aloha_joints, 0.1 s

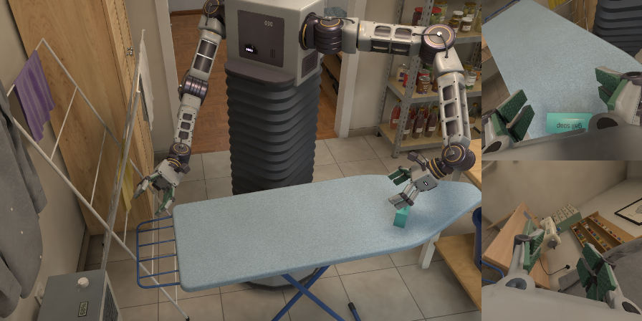R joints 44 -6 -42 50 -83 -13 -117, 846 118 1104, 92 40 4, 26 -67 70, 70. L joints 78 110 -114 84 -35 71 -119, 284 645 986, 25 -65 -72, -93 -37 1, 112. Torso joints 492. Camera 1422 896 1917, -64 -49 -59, -59 81 -3
[1.366, 1.920, -1.982, 1.463, -0.605, 1.245, -2.084, 1.00, 0.772, -0.109, -0.739, 0.872, -1.456, -0.226, -2.037, 0.63, 0.492]

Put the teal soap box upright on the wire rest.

[1.387, 1.843, -1.989, 1.254, -0.602, 1.433, -2.203, 1.00, 0.770, -0.110, -0.732, 0.879, -1.436, -0.222, -2.063, 0.63, 0.490]
